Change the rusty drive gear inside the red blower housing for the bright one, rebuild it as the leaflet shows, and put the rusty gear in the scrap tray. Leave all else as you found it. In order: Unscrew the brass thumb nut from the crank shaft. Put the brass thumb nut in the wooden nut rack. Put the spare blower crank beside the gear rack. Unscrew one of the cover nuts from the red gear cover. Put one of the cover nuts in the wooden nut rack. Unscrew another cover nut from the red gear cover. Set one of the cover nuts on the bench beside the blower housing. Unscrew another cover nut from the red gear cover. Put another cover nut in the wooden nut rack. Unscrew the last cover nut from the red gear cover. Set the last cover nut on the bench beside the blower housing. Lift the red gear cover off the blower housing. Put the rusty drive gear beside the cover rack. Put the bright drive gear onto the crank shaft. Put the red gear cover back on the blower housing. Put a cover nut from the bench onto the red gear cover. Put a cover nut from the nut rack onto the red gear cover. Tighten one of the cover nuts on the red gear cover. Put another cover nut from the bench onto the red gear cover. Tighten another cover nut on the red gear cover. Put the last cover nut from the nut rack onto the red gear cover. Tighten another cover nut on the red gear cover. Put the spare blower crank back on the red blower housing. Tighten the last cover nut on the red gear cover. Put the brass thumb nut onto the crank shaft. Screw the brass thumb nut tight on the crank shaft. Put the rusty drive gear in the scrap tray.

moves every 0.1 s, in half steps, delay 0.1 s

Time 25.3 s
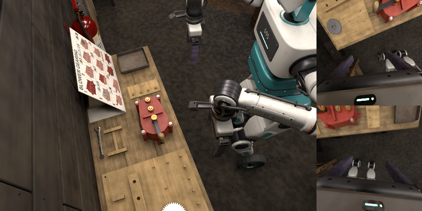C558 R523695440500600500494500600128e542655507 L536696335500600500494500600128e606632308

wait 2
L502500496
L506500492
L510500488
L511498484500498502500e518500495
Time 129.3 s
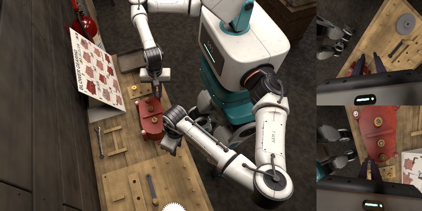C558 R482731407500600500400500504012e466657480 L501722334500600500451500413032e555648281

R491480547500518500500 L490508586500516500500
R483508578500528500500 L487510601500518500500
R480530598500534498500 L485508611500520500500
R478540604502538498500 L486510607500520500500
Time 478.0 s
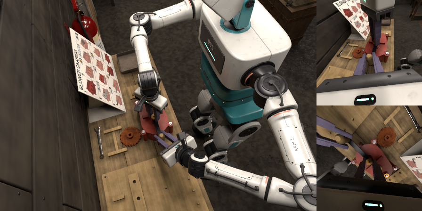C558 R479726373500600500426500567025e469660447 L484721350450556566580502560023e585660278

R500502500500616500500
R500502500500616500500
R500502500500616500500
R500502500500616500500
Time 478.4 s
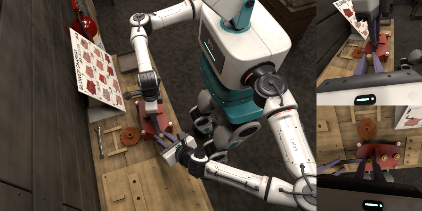C558 R479726373500600500504500600025e469661447 L484721350450556566580502560023e585660278

R500502500500616500500
R500502502498614500500
R500502502498614500500
R500502500500616500500
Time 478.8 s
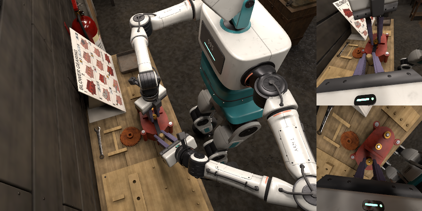C558 R479726373500600500579501562025e469661447 L484721350450556566580501560023e584660278

R500502500500616498500
R500502500500616500500
R500500502500616500500
R502500502500616500500
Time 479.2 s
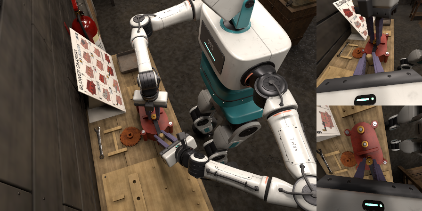C558 R479726373500600500598500478025e469662447 L484721350450556566580501560023e584660278

R502500502500616498500
R502500500500616498500
R502500500500616498500
R502500500500616500500
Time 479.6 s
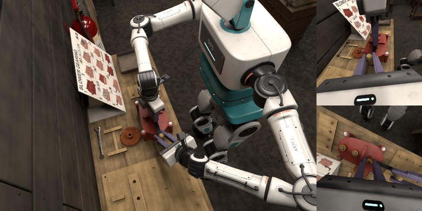C558 R478726373500600500546500411025e469664448 L484721350450556566580501560023e584660278

R502500500500616500500
R502500500500616498500
R502500500500616498500
R502500498500616500500
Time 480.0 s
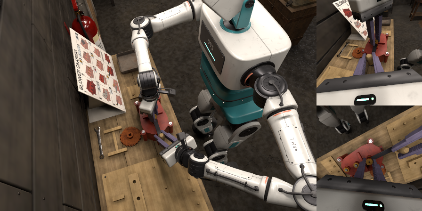C558 R478726373500600500460500408025e469665447 L484721350450556566580501560023e584660278

R502500498500616500500e503514496
R500500500500588500500
R500500500500542498500
hold
